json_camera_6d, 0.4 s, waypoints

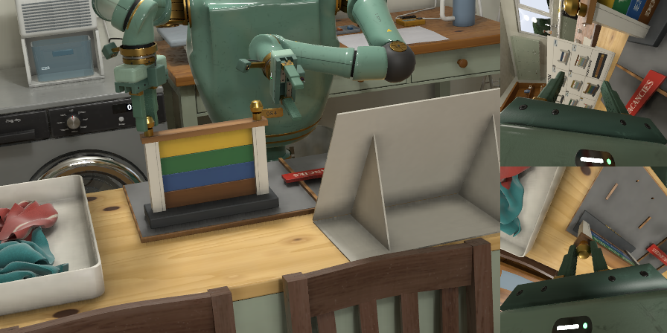R -198 -85 1603, 7 93 35, 46 -34 82, 26. L 98 -140 1755, 26 60 -76, -1 79 62, 69. Camera 1550, -7 -93 -35
{"right": {"position": [-0.198, -0.085, 1.603], "rotation": [-0.885, -0.108, 0.453, 0.461, -0.342, 0.819], "gripper": 0.026}, "left": {"position": [0.098, -0.140, 1.755], "rotation": [-0.965, 0.151, -0.215, -0.015, 0.786, 0.617], "gripper": 0.069}}

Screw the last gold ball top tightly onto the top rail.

{"right": {"position": [-0.197, -0.085, 1.603], "rotation": [-0.885, -0.109, 0.453, 0.461, -0.343, 0.818], "gripper": 0.040}, "left": {"position": [0.099, -0.140, 1.755], "rotation": [-0.965, 0.151, -0.215, -0.015, 0.787, 0.617], "gripper": 0.069}}
